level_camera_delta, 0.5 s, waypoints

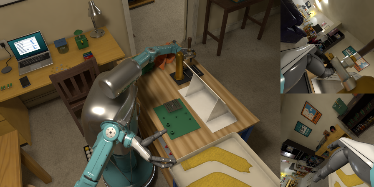R 21 742 407, 98 0 19, 19 29 -94, 96, tips 15 -12 123, 21 106 124, 4 106 125. L 261 1057 1302, 3 -16 -99, -100 0 -3, 14, tips 16 -25 124, 16 -65 124, 6 -45 64. Base. Camera 1223, -8 73 68, 99 11 0

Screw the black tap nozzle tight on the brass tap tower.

R499501501500500500500 L500500500500501500501t499498501i499498501m500501510 B500500500
